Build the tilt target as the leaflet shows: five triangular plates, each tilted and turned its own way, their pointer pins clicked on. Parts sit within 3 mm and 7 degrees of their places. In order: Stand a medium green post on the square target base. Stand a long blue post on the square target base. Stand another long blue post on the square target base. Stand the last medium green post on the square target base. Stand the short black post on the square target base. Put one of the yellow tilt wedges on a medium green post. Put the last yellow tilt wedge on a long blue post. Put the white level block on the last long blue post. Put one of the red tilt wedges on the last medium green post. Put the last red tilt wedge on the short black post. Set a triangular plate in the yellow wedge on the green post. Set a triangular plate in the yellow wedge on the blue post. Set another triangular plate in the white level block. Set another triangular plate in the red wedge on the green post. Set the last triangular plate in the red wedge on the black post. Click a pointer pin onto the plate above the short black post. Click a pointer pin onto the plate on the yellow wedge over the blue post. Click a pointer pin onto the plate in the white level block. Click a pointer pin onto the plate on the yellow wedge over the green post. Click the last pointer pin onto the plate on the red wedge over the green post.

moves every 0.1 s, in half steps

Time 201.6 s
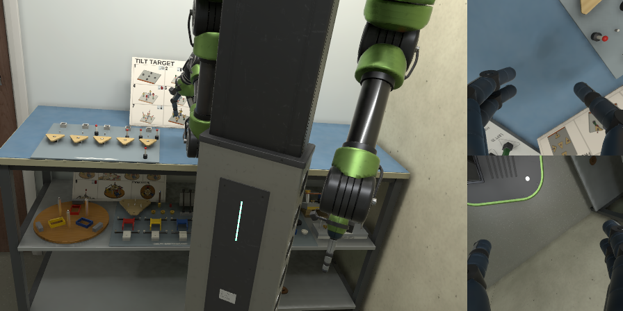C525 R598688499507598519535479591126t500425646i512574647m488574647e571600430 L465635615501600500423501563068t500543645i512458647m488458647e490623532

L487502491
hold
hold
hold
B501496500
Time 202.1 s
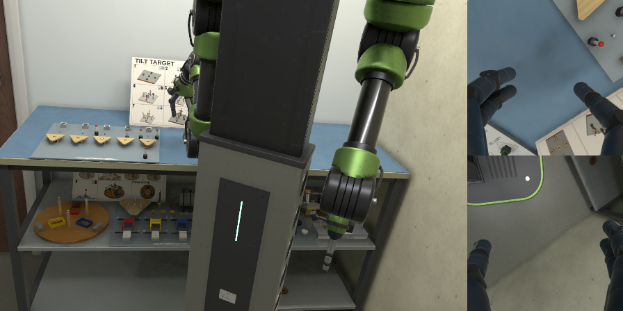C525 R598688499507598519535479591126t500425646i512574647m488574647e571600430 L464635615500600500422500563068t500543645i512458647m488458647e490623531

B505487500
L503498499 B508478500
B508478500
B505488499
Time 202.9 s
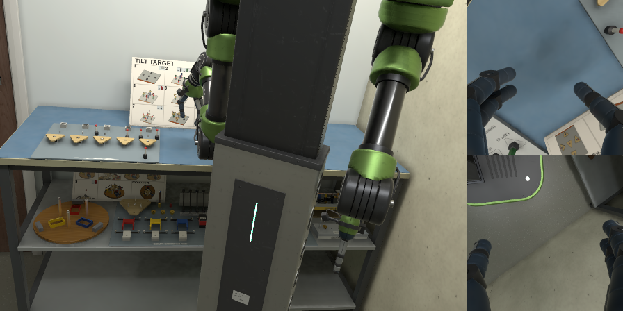C525 R606688499508598519535479591126t500425646i512574647m488574647e580600429 L472635615500600500423500563068t500543645i512458647m488458647e498623531

hold
hold
hold
hold
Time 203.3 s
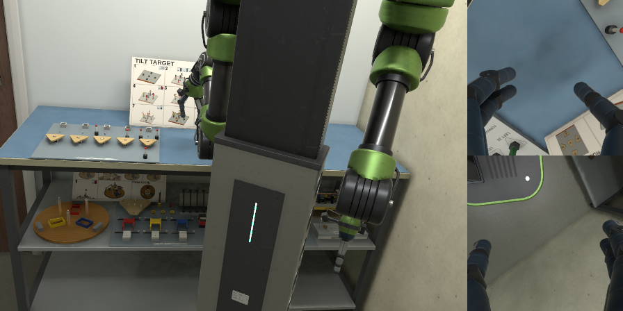C525 R606689499507598519535479591126t500425646i512574647m488574647e579600430 L473635615500600500423500563068t500543645i512458647m488458647e498623531

hold
L486502496
L474504493
L455506485500498500500
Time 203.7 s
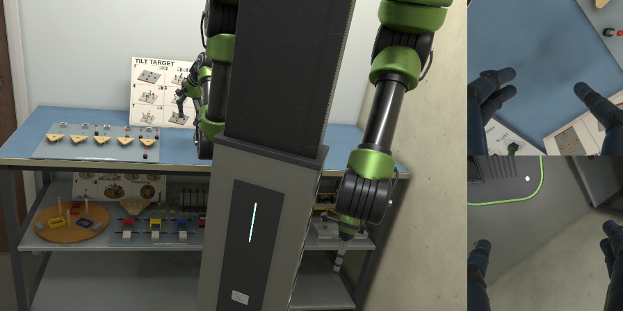C525 R606688499507598519535479591126t500425646i512574647m488574647e579600430 L471635615500600500423500563068t500543645i512458647m488458647e498623531

L436508481500494500500
L415510477502488501500
L400510472502484501500
L389510470502482501500
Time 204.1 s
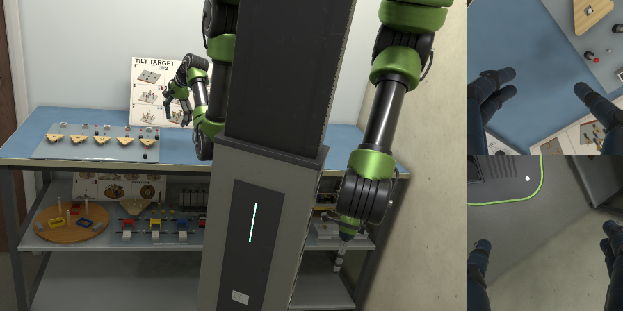C525 R606688499507598519535479591126t500425646i512574647m488574647e579600430 L457637611500600500419500559068t500543645i512458647m488458647e498623530

L385510469499480502500
L385510469499480502500
L386510470499480502500
L387512473500480500500
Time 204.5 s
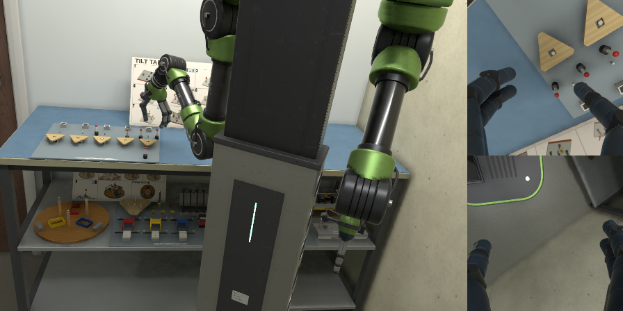C525 R606688499507598519535479591126t500425646i512574647m488574647e579600430 L440639606500600500413500550068t500543645i512458647m488458647e495623534

L387514476499482502500
L392518479501482503500
L405520482501484503500
L429524485
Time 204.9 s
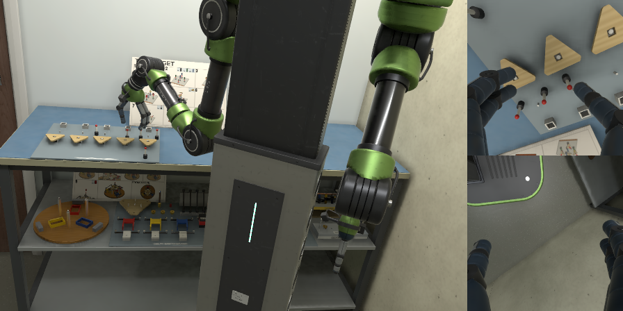C525 R606688499507598519535479591126t500425646i512574647m488574647e579600430 L418642601500600500408500539068t500543645i512458647m488458647e489622538

L452524490499494502500
L475518494
hold
hold
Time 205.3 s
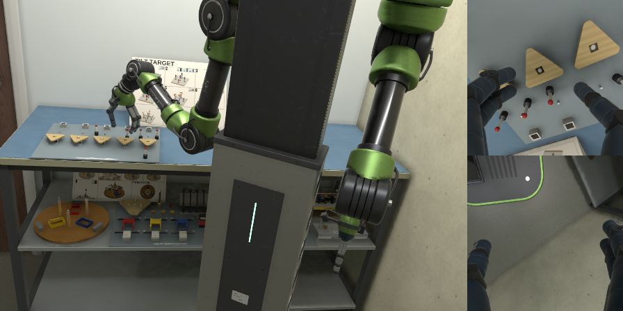C525 R606688499507598519535479591126t500425646i512574647m488574647e579600430 L411646600500600500407500536068t500543645i512458647m488458647e486622539

hold
L502498501
hold
L502498501
L503498502
hold
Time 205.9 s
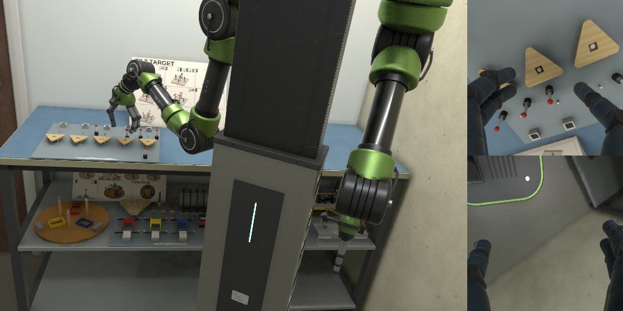C525 R606688499507598519535479591126t500425646i512574647m488574647e579600430 L411646600500600500407500536068t500543645i512458647m488458647e486622539

hold
hold
L501516498
L500536496
L500554496
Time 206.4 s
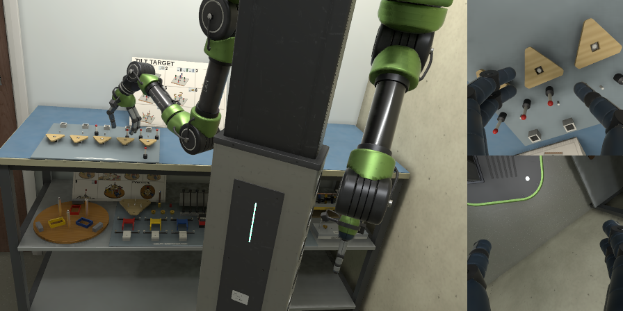C525 R606688499507598519535479591126t500425646i512574647m488574647e579600430 L412648600500600500407500536068t500543645i512458647m488458647e487622539

L502560497
L504548498
L503532499
L501516498
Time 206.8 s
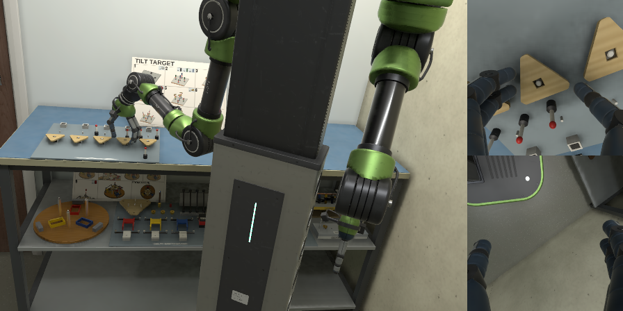C525 R606688499507598519535479591126t500425646i512574647m488574647e579600430 L412657600500600499407500536068t500543645i512458647m488458647e489622537

hold
hold
Lt500496501i500504500m500504500
Lt500495501i500505500m500505500
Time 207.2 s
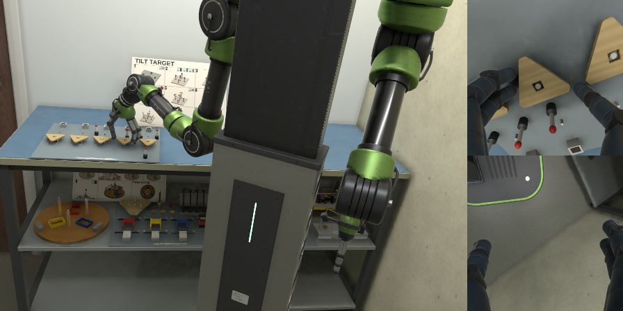C525 R606688499507598519535479591126t500425646i512574647m488574647e579600430 L412658600500600500407500536067t500543645i512458647m488459647e489622537

Lt500495500
Lt500495500i500505500m500505500
Lt500495500i500505500m500505500
Lt500495500i500505500m500505500
Lt500498500i500501500m500501500
Lt500495499i500503499m500503499
Lt500492498i500505499m500505499
